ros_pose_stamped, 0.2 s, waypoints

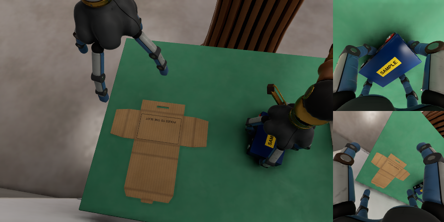R 594 -329 264, 0 0 -100, 0 100 0, 195, tips 0 -110 179, 109 0 179, 0 109 179, -109 0 179. L 590 129 25, 0 1 -100, -99 10 0, 141, tips 0 81 179, 56 -1 178, 0 -80 179, -54 -1 178. Base. Camera 861 -106 708, -35 -15 -93, -32 95 -3
right_pose: {position: {x: 0.5937, y: -0.3291, z: 0.2642}, orientation: {x: 0.000, y: -1.000, z: -0.001, w: 0.001}}
right_gripper: {position: 0.1954}
right_thumb: {thumb_x: 0.0000, thumb_y: -0.1096, thumb_z: 0.1789}
right_index: {index_x: 0.1094, index_y: 0.0000, index_z: 0.1790}
right_middle: {middle_x: 0.0000, middle_y: 0.1094, middle_z: 0.1790}
right_ring: {ring_x: -0.1094, ring_y: 0.0000, ring_z: 0.1790}
left_pose: {position: {x: 0.5900, y: 0.1293, z: 0.0251}, orientation: {x: -0.670, y: 0.743, z: 0.002, w: 0.002}}
left_gripper: {position: 0.1411}
left_thumb: {thumb_x: 0.0000, thumb_y: 0.0806, thumb_z: 0.1785}
left_index: {index_x: 0.0558, index_y: -0.0006, index_z: 0.1784}
left_middle: {middle_x: 0.0000, middle_y: -0.0801, middle_z: 0.1788}
left_ring: {ring_x: -0.0542, ring_y: -0.0006, ring_z: 0.1779}
base: {forward: 0.0000, left: 0.0000, turn_left: 0.000}

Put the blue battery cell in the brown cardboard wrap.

right_pose: {position: {x: 0.5941, y: -0.3289, z: 0.2641}, orientation: {x: 0.000, y: -1.000, z: 0.000, w: 0.000}}
left_pose: {position: {x: 0.5913, y: 0.1296, z: 0.0368}, orientation: {x: -0.670, y: 0.743, z: 0.002, w: 0.002}}
left_gripper: {position: 0.1266}
left_thumb: {thumb_x: 0.0000, thumb_y: 0.0493, thumb_z: 0.1748}
left_index: {index_x: 0.0193, index_y: -0.0001, index_z: 0.1647}
left_middle: {middle_x: -0.0001, middle_y: -0.0362, middle_z: 0.1719}
left_ring: {ring_x: -0.0201, ring_y: 0.0000, ring_z: 0.1654}
